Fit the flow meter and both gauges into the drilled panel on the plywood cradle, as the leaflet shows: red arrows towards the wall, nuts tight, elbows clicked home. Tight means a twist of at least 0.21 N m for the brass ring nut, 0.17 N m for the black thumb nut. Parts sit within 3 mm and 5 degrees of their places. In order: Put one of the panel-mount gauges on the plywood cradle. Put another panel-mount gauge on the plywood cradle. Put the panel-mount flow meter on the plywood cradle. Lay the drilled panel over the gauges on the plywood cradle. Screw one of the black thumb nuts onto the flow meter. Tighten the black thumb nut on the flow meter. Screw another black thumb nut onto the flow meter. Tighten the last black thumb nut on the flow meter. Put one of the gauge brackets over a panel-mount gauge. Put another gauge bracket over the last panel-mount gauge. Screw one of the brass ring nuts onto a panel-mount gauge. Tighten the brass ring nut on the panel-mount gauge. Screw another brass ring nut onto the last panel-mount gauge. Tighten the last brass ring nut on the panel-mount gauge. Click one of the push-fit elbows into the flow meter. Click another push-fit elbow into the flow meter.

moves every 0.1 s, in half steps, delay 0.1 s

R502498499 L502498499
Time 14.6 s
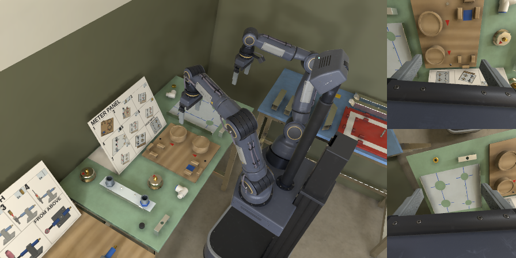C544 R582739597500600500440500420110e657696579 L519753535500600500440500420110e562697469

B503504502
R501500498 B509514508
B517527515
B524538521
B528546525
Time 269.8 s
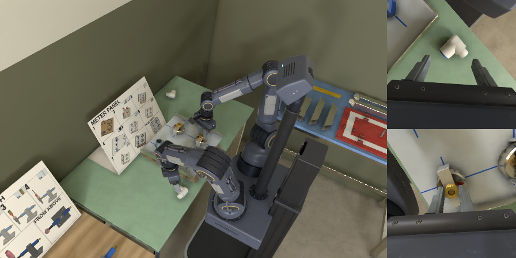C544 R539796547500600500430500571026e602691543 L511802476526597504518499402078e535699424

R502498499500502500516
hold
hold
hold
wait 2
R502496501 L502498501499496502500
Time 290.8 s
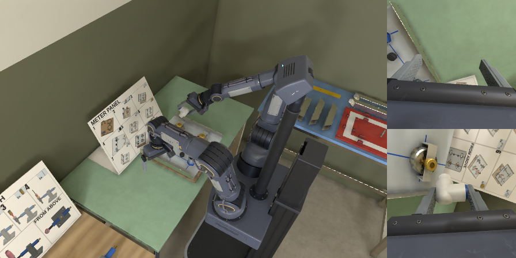C544 R513775564437575523422438491055e617691537 L487780484499600501419500442109e536698427

R522494387535456477500
R522498389535456477500
R522500389535456477500
R523506390533456477500
R522514389532454475500
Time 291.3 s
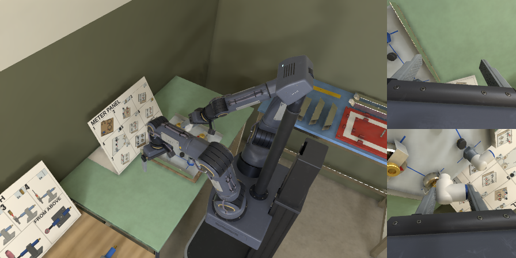C544 R519775535445579525425466444055e620691527 L487780484499600501419500442109e536698427

R521524393530456474500
R521532399526458475500
R518536421521464481500
R512534450515474487500
R506522477506486494500
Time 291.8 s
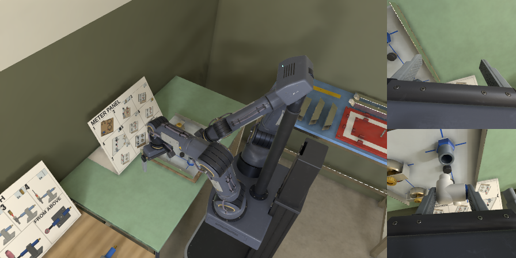C544 R523782510452583527447497415055e615693515 L487780484499600501419500442109e536698427

hold
hold
hold
R502498501500500500500
hold
R502500499
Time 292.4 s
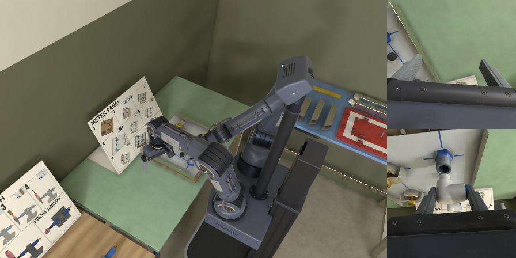C544 R524784509452584526451499413055e614693515 L487780484499600501419500442109e536698427

R502506499
R504510501
R504510501
R502508501
R502510501
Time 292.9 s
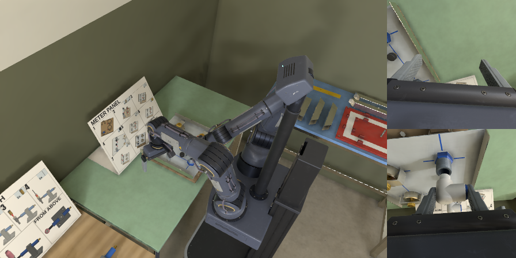C544 R524787509452584526451499413055e614694513 L487780484499600501419500442109e536698427

R504512499
R504510499
R502510501
R502510501
R502510499
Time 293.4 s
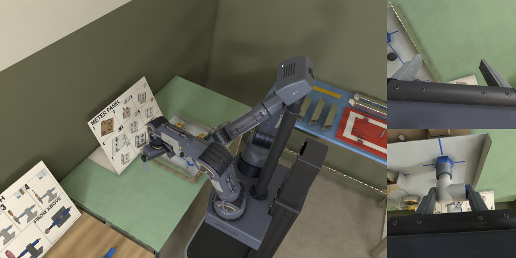C544 R524790509452584526451499413055e613694511 L487780484499600501419500442109e536698427

R502510499500500500500
R502510499
R502510499
R502510499
R502510499
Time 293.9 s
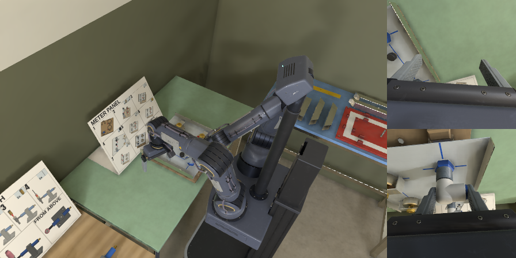C544 R524793509453584527451500413055e611695509 L487780484499600501419500442109e536698427

R502508499
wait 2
R502502499
R502498499
R502496499
R502494499
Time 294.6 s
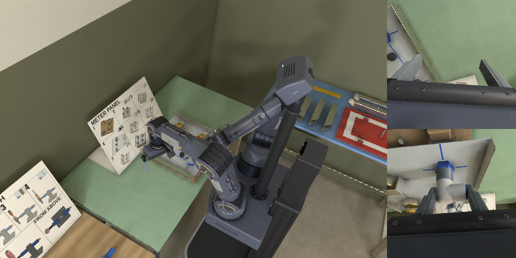C544 R524793509452584527451500413055e611695508 L487780484499600501419500442109e536698427

hold
hold
R501492498
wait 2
R502500499
hold
R502502499
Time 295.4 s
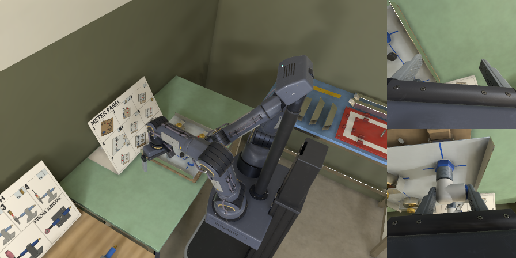C544 R524792509453584527451500413055e611695509 L487780484499600501419500442109e536698427

R502506499
R502508499
R502508499
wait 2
R502502499
R502498499
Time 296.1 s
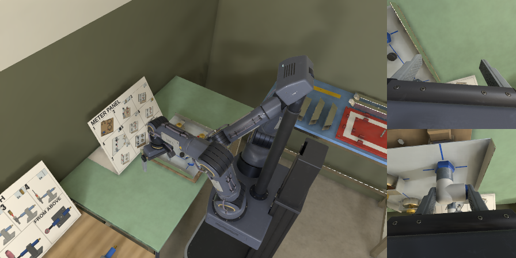C544 R524793509452584527451500413055e611695508 L487780484499600501419500442109e536698427

R502496499
R502494499
hold
R501492498
R502496499
hold
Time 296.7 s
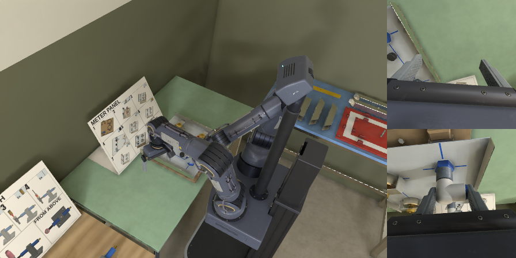C544 R524792509453584527450500413055e611695509 L487780484499600501419500442109e536698427

hold
R502502499
R502506499
R502508499
R502508499
hold
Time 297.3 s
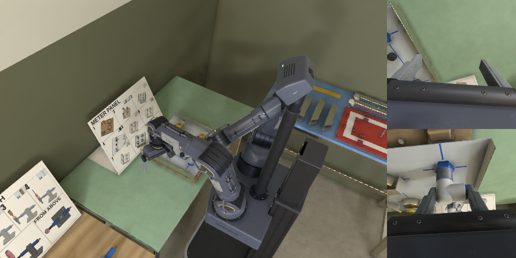C544 R524793509452584527451500413055e611695508 L487780484499600501419500442109e536698427

hold
R502502499
R502498499
R502496499
R502494499
hold
R501492498
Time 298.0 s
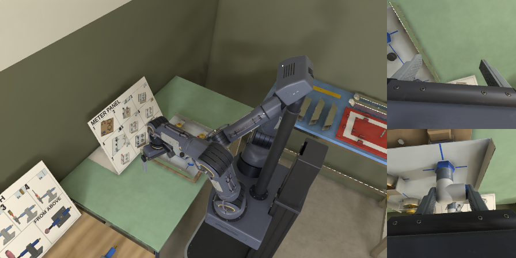C544 R524793509452584527451500413055e611695509 L487780484499600501419500442109e536698427

R502496499
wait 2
R502502499
R502506499
R502508499
R502508499
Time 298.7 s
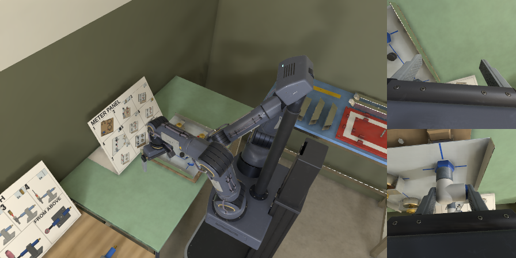C544 R524793509453584527451500413055e611695508 L487780484499600501419500442109e536698427

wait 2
R502502499
R502498499
R502496499
R502494499
hold
R501492498
hold
